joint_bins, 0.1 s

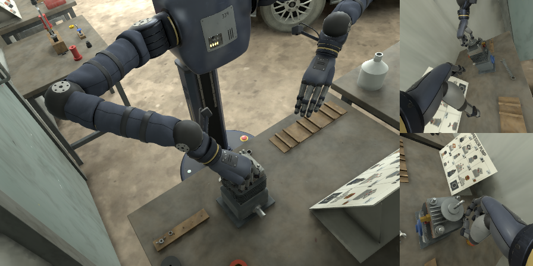R joints 104 64 -114 109 93 -40 -2, 524 -233 203, 0 0 -100, 71 71 0, 4, tips 17 34 103, 20 62 108, 7 45 70, -10 41 62, -22 41 56. L joints 85 57 -87 126 83 -43 9, 440 76 248, 4 -19 -98, -47 87 -18, 96, tips 15 14 122, 21 -109 123, 4 -109 124, -13 -109 121, -28 -107 100. Torso joints 693. Base. Camera 896 -456 894, -63 25 -74, 52 84 -16

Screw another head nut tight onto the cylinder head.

128 128 128 128 128 128 128 8 126 129 128 129 127 128 128 128 128 128 128 128 128 128 128 128 128 128 128 128 128 128 255 128 128 128 128 128 128 128 128 128 128 128 128 128 128 128 128 128 128 128
